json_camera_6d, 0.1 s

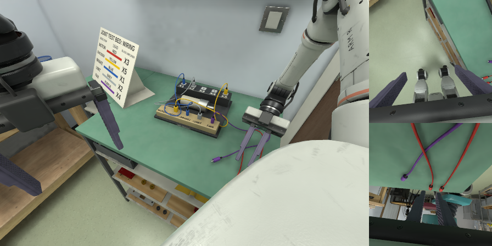R 191 118 500, -49 87 -7, 80 41 -43, 28. L -188 69 283, 0 72 69, 76 -45 47, 128. Base. Head -40 44. Camera 490, 0 -72 -69
{"right": {"position": [0.191, 0.118, 0.500], "rotation": [0.348, 0.270, 0.898, 0.802, 0.410, -0.434], "gripper": 0.028}, "left": {"position": [-0.188, 0.069, 0.283], "rotation": [-0.646, -0.529, 0.550, 0.763, -0.448, 0.465], "gripper": 0.128}, "base": [0.000, 0.000, 0.000], "head": [-0.702, 0.766]}

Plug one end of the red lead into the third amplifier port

{"right": {"position": [0.181, 0.130, 0.492], "rotation": [0.349, 0.270, 0.897, 0.801, 0.410, -0.435], "gripper": 0.028}, "left": {"position": [-0.188, 0.069, 0.282], "rotation": [-0.646, -0.529, 0.550, 0.763, -0.448, 0.465], "gripper": 0.128}, "base": [0.000, 0.000, 0.000], "head": [-0.702, 0.766]}
